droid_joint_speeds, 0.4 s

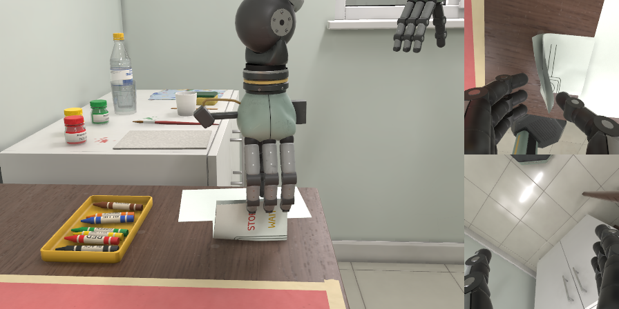R joints 133 -8 -122 69 -71 52 73, 557 51 1006, 0 0 -100, 0 100 0, 126, tips 0 -75 145, 23 74 147, 0 74 147, -23 74 147. L joints -33 125 -2 80 -55 35 -116, 460 637 835, -1 -1 -100, 79 -61 -1, 35, tips 0 27 145, 23 -26 146, 0 -26 146, -23 -25 147. Torso joints 585. Camera 13 1084 1088, 73 -62 -29, -65 -76 -1

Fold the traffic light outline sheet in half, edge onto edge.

[0.00, 0.00, 0.00, 0.00, 0.00, 0.00, 0.00, 0.00, 0.000, 0.000, 0.000, 0.000, 0.000, 0.000, 0.000, 0.000, 0.000, 0.000, 0.000, 0.000, -0.06, -0.07, 0.07, 0.05, 0.03, -0.12, 0.22, 0.84, 0.000, -0.014, 0.000, 0.000, 0.012, 0.000, 0.000, 0.014, 0.000, 0.000, 0.015, 0.000, 0.000]
